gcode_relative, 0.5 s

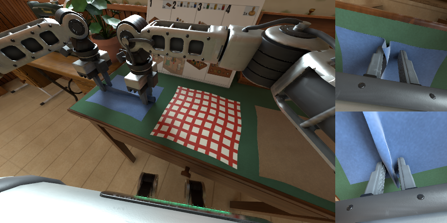R 398 127 793, 0 0 -100, 96 -27 0, 24. L 447 316 793, 0 0 -100, 96 -27 0, 26. Base. Head 8 52. Camera 113 10 1094, 61 9 -79, 14 -99 0

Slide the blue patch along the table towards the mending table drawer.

T1 G91 G1 X0.1 Y0.1 Z0.0 A-0.3 B0.5 C-0.1 S13.7
T2 G91 G1 X-0.8 Y-0.3 Z0.0 A0.0 B0.0 C0.0 S14.3
